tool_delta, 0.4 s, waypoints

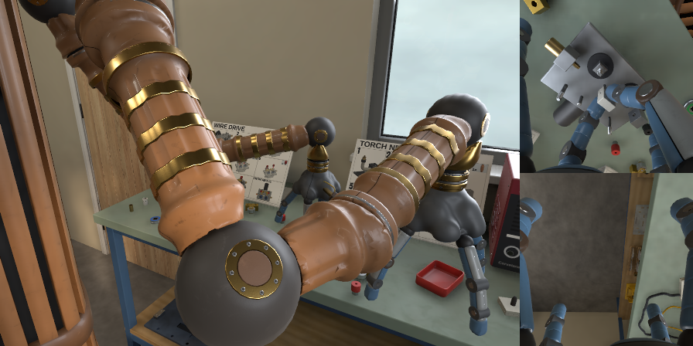R 290 399 519, 0 100 0, 96 0 27, 195, tips 0 -110 179, 109 0 179, 0 109 179, -109 0 179. L 151 512 907, -1 100 0, -50 0 -87, 5, tips 0 13 178, 120 0 176, 0 -12 178, -115 0 177. Base. Camera 606, 0 35 94, 100 1 0

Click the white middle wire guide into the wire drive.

R500500500i500500500r500500500 L500501509500499499495t500477485i500500500m500533475r499500500 B500500500
